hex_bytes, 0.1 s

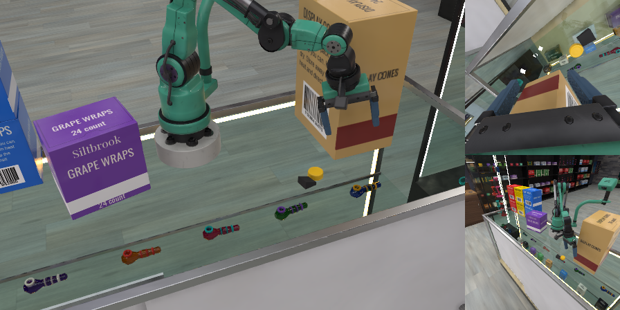R 199 461 707, 25 96 10, -97 24 9, 76. Camera 588, -3 60 80, 100 5 0

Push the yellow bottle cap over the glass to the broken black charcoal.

done
